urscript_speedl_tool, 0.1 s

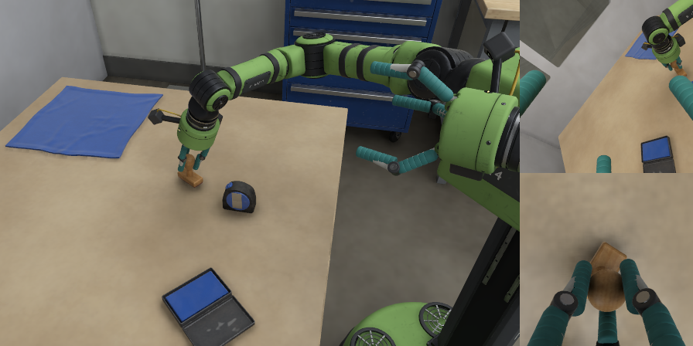R -171 657 804, -31 93 18, -36 -29 89, 28. L 138 290 460, -79 13 60, 61 28 74, 102. Camera 720, 0 65 76, 100 0 0

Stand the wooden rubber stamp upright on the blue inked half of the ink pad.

speedl(in_tool([0.017, 0.030, -0.079, 0.00, 0.00, 0.00]), a=5) # right
rq_move(218) # right
speedl(in_tool([0.000, 0.000, 0.000, 0.00, 0.00, 0.00]), a=5) # left
rq_move(0) # left
